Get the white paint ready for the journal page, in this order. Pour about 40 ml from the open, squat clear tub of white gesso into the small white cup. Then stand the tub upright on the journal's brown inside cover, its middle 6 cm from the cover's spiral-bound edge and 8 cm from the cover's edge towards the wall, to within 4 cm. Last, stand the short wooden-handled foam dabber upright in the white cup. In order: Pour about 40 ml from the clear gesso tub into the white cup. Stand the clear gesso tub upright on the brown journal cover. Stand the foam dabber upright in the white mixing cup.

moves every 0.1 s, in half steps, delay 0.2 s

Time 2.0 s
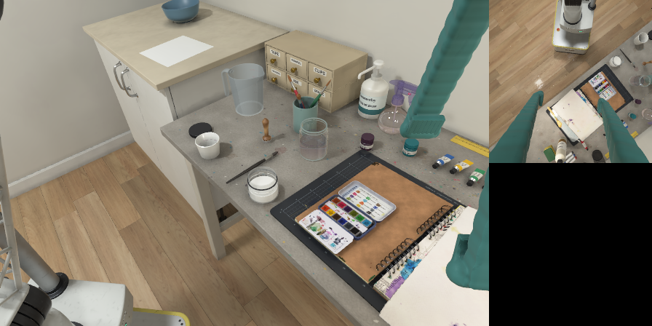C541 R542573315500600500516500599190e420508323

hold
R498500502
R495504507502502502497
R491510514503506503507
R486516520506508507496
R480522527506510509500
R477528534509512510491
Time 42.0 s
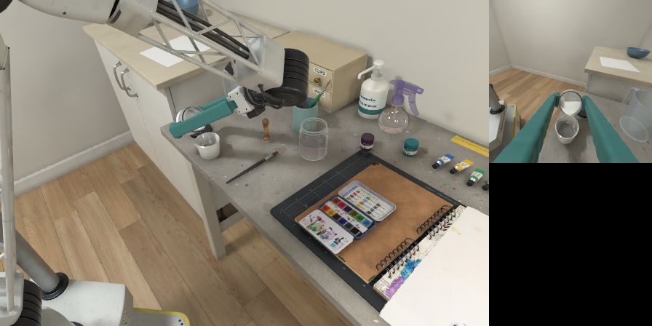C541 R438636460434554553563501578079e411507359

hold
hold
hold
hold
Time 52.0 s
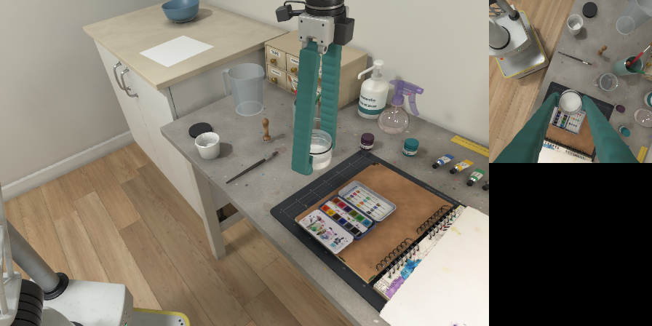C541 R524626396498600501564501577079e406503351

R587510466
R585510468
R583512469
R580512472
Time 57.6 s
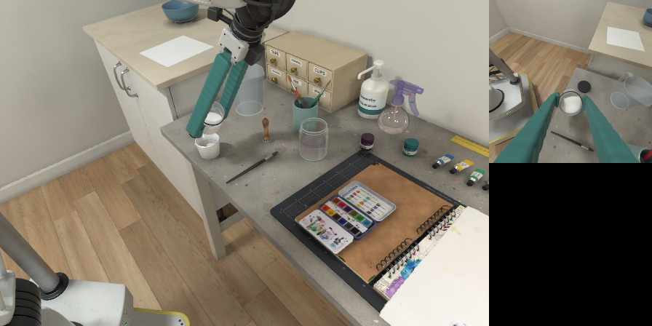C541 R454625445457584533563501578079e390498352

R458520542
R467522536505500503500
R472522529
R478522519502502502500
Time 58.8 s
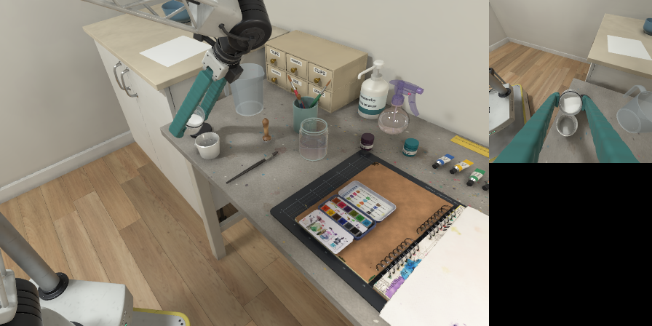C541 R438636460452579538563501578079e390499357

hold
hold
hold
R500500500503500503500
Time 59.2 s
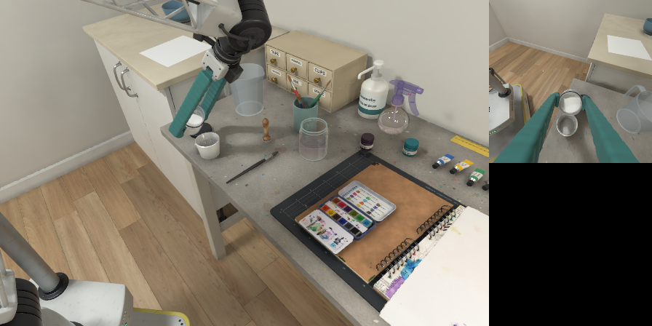C541 R438636460452579538563501578079e390499357

R498502500505500505500
R498504500508500508500
R498502500509500510500
R500502498509500512500
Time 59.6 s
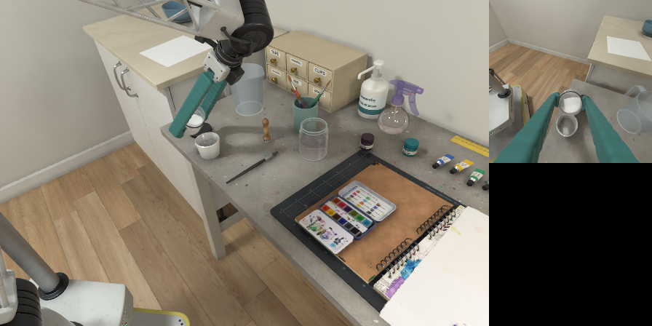C541 R438636460450577540563501578079e392500357

R500500500509500514500
R500500500511500514500
R500500500511498514500
R498498500511498512500
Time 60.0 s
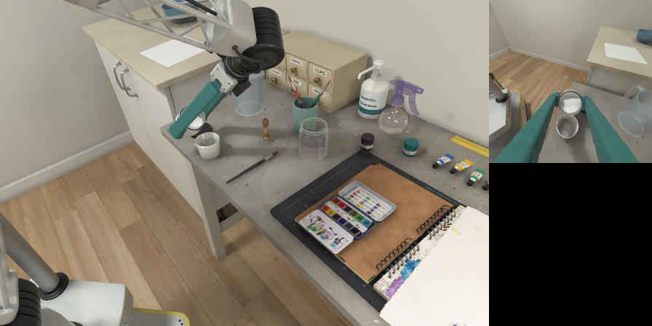C541 R438636460444570545563501578079e398501357

R500500500509500512500
R500498498507500511500
R500498500506500509500
R500498500506500507500
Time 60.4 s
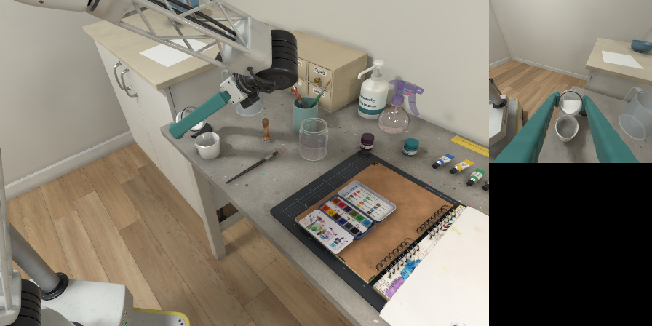C541 R438636460438561549563501578079e405504358

R500498500506500507500
R500498500505500505500
R500496500503500505500
R500496500503500503500
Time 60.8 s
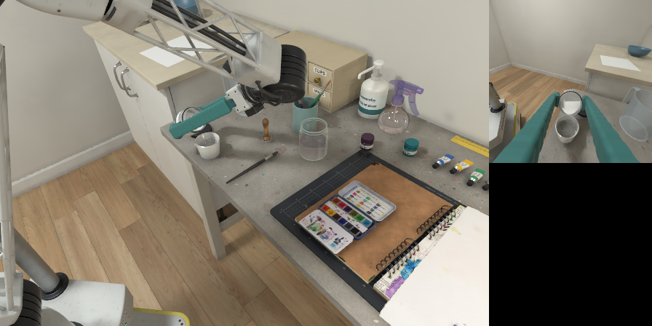C541 R438636460435555552563501578079e410506359

R500498500503500503500
hold
R500498498502500502500
hold
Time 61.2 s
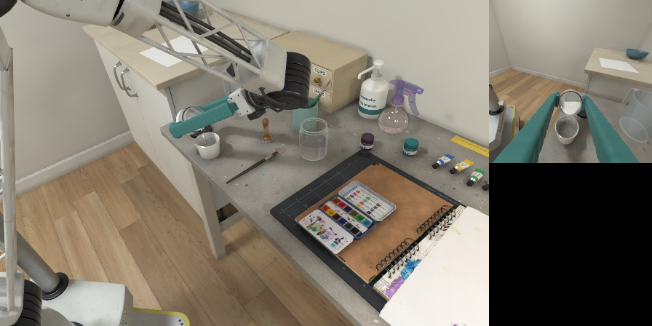C541 R438636460433552553563501578079e412507359

R502498500500500502500
R500500500
hold
hold
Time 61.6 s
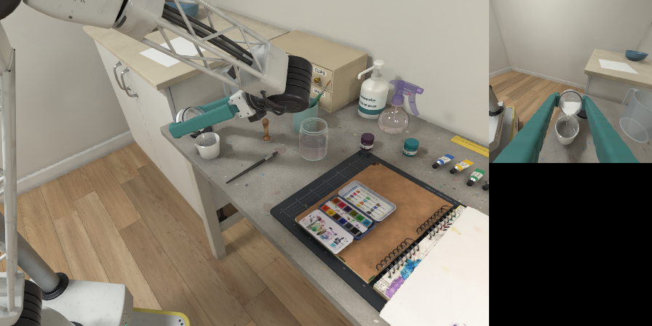C541 R438636460433551554563501578079e413508359

hold
hold
hold
hold
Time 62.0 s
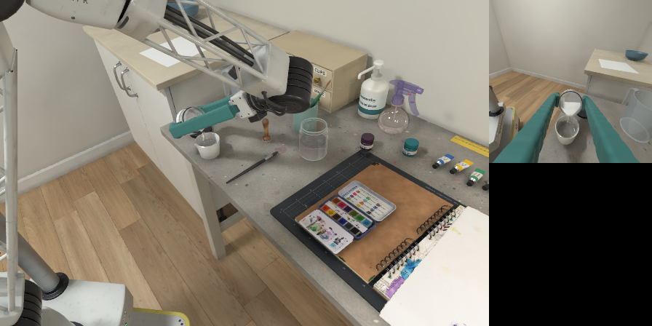C541 R438636460432550554563501578079e414508359

hold
hold
hold
hold
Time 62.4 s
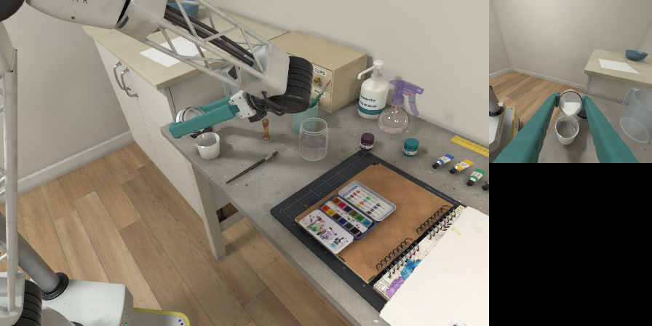C541 R438636460432550554563501578079e414508359

hold
hold
hold
hold
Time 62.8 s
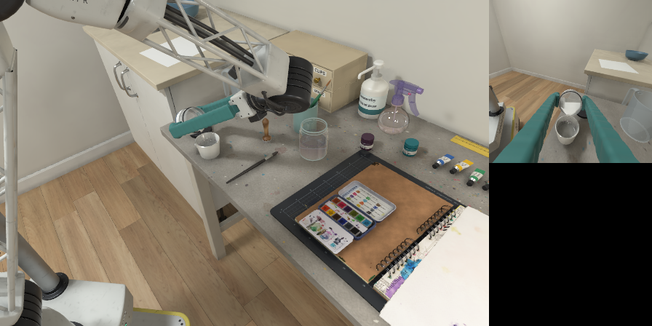C541 R438636460432550554563501578079e414508359

hold
hold
hold
hold
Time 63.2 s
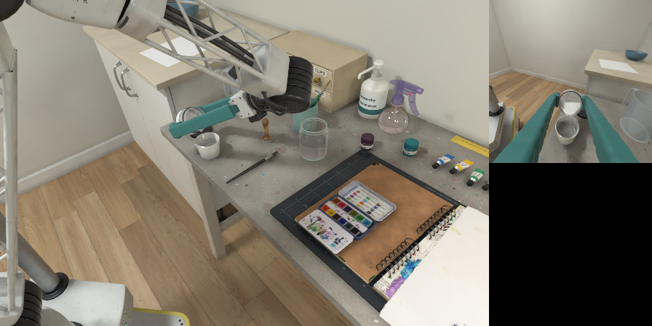C541 R438636460432550554563501578079e414508359

hold
hold
hold
hold
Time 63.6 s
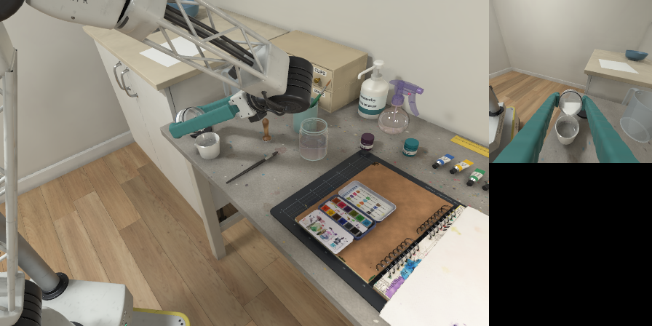C541 R438636460432550554563501578079e414508359

hold
hold
hold
hold
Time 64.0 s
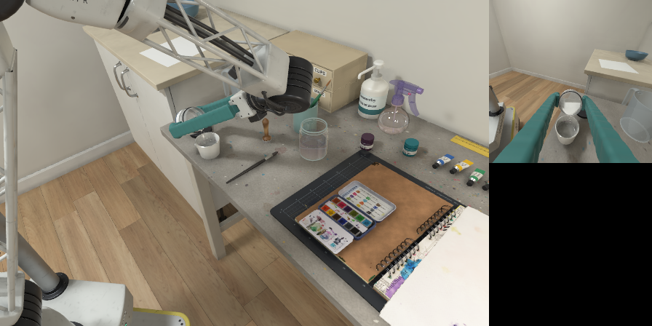C541 R438636460432550554563501578079e414508359

hold
hold
hold
hold
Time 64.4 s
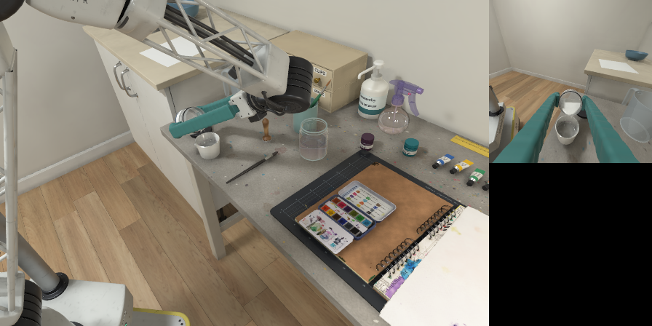C541 R438636460432550554563501578079e414508359

hold
hold
hold
hold
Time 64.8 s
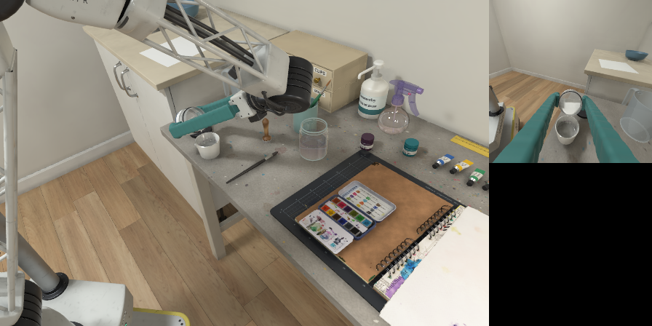C541 R438636460432550554563501578079e414508359

hold
hold
hold
hold
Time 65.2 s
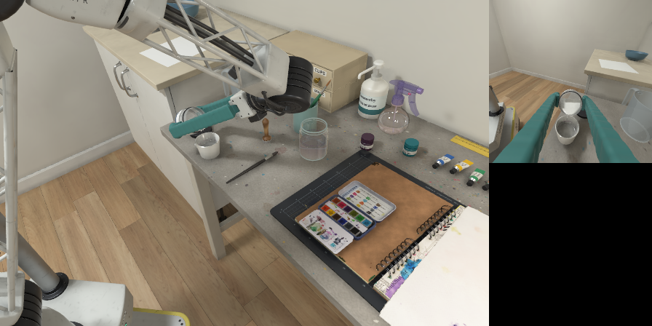C541 R438636460432550554563501578079e414508359

hold
hold
hold
hold
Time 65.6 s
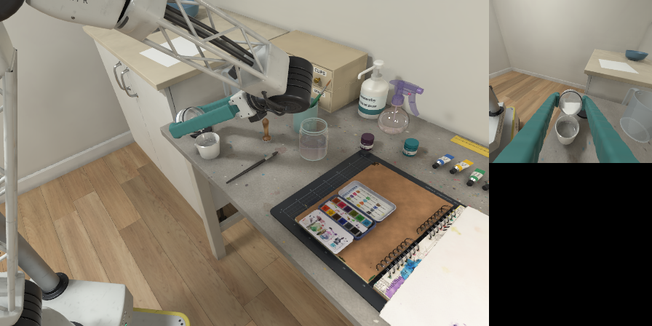C541 R438636460432550554563501578079e414508359

hold
R500500500500500498500
R500500500497500497500
R500500500494500493500
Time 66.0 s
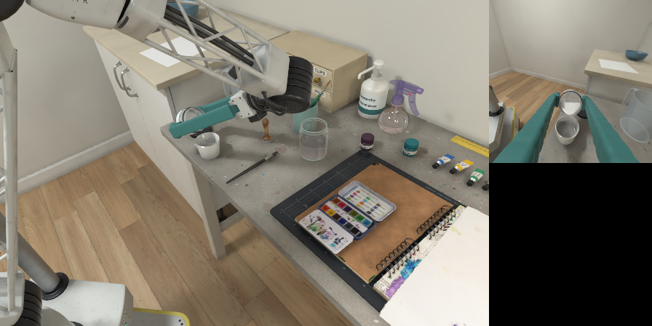C541 R438636460432550554563501578079e414508359

R500502500491500490500
R500502498489500486500
R500500498488500484500
R502498500488500482500
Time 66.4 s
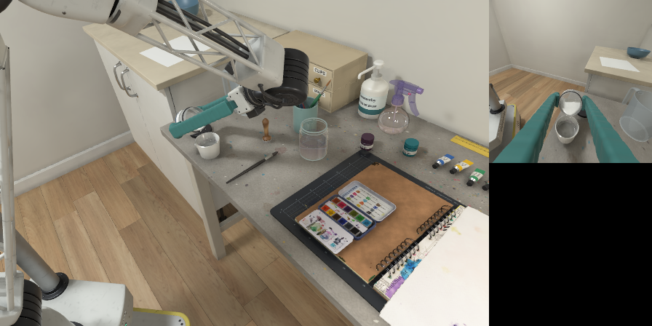C541 R438636460435555552563501578079e410506359

R500500500488500482500
R500500500486500483500
R502498498488502484500
R502496498489502486500
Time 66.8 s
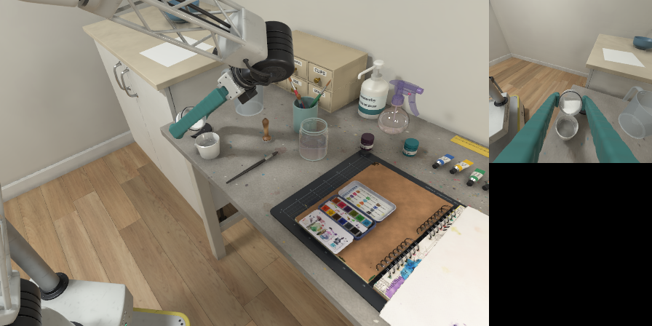C541 R438636460441567546562501578079e401503358

R502494498491500488500
R500496500494500491500
R500498500494500493500
hold
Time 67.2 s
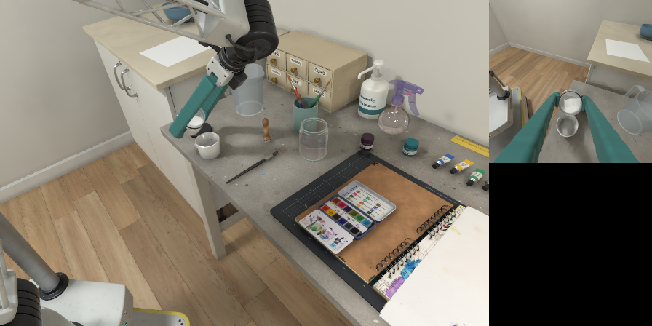C541 R438636460449576541563501578079e393500357

R500498498
R500498498500500500500
hold
hold
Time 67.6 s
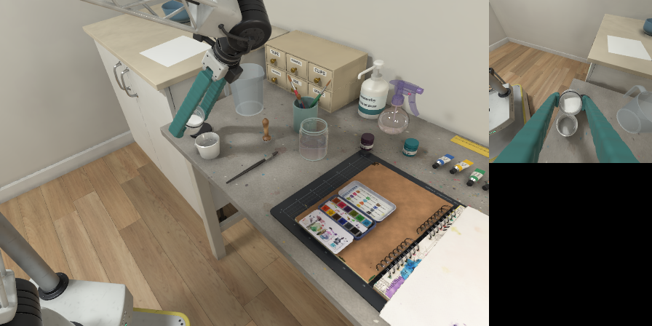C541 R438636460452579539563501578079e390499356

hold
hold
hold
R502498498
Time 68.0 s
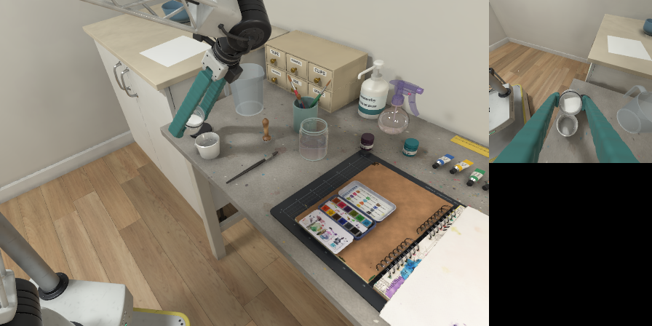C541 R438636460452579538563501578079e390499356

R503494497
R505488495
R508486492
R513482487
